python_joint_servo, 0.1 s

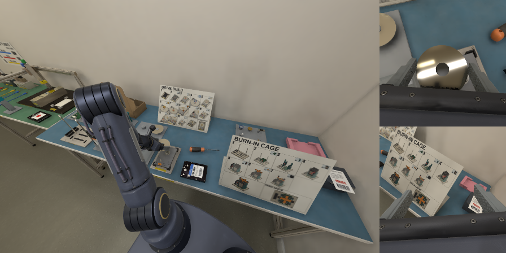R joints 75 1 3 102 56 93 33, 318 -442 342, 74 58 -35, 68 -66 33, 110. L joints 31 22 -27 123 90 34 32, 381 432 82, 64 -10 -76, -15 -99 0, 92. Torso joints 580. Camera 42 39 736, 61 34 -71, 49 -87 0
right.servo_j([1.315, 0.021, 0.049, 1.782, 0.981, 1.631, 0.573])
right.gripper.move(0.110)
left.servo_j([0.541, 0.379, -0.468, 2.154, 1.567, 0.589, 0.563])
left.gripper.move(0.092)
torso.move(0.580)

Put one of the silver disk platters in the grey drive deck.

left.servo_j([0.541, 0.386, -0.456, 2.219, 1.539, 0.618, 0.452])
left.gripper.move(0.083)
